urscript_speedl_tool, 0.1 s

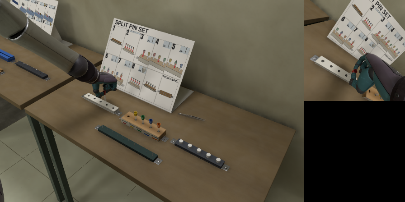R -187 656 895, 4 100 5, 59 -6 80, 2, tips 18 34 106, 18 57 108, 7 44 66, -10 40 60, -21 40 54. Base. Camera 725, 0 61 79, 100 0 0

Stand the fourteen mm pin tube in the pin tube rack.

speedl(in_tool([-0.208, -0.012, -0.008, 0.00, 0.00, 0.00]), a=5)
rq_move(255)
set_thumb([0.000, 0.000, 0.000])
set_index([0.000, 0.000, 0.000])
set_middle([0.000, 0.000, 0.000])
set_ring([0.001, 0.008, -0.012])
set_little([-0.003, 0.008, -0.013])
set_base([0.000, 0.000, 0.00])
